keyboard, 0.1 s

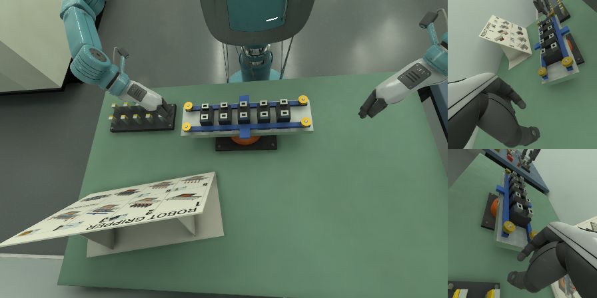R -263 568 354, 7 100 6, 86 -3 -51, 13, tips 15 27 124, 15 66 126, 7 44 74. L 298 505 283, 0 100 0, 88 0 48, 24, tips 16 -20 124, 15 -74 125, 6 -44 74. Base. Camera 678, -12 92 36, 99 13 0

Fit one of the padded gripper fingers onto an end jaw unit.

R> a7 f5 w4 k1 q7 j1
